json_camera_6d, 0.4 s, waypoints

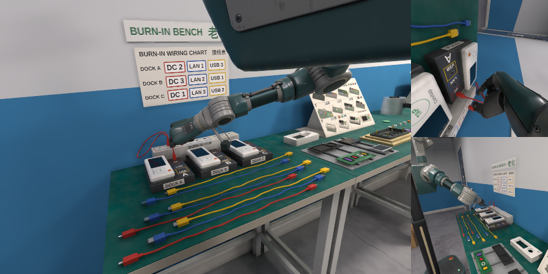R -102 26 706, -34 33 88, -86 27 -43, 8, tips 15 31 124, 16 64 126, 7 44 68, -10 41 60, -22 40 54. Base. Camera 345, -7 -95 -31
{"arm": {"position": [-0.102, 0.026, 0.706], "rotation": [0.377, 0.906, -0.192, -0.863, 0.269, -0.428], "gripper": 0.008, "thumb": [0.015, 0.031, 0.124], "index": [0.016, 0.064, 0.126], "middle": [0.007, 0.044, 0.068], "ring": [-0.010, 0.041, 0.060], "little": [-0.022, 0.040, 0.054]}, "base": [0.000, 0.000, 0.000]}

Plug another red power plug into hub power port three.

{"arm": {"position": [-0.026, -0.021, 0.656], "rotation": [0.747, 0.644, -0.167, -0.607, 0.556, -0.568], "gripper": 0.010, "thumb": [0.015, 0.030, 0.124], "index": [0.015, 0.065, 0.125], "middle": [0.007, 0.044, 0.072], "ring": [-0.010, 0.041, 0.063], "little": [-0.021, 0.040, 0.058]}, "base": [0.000, 0.000, 0.000]}
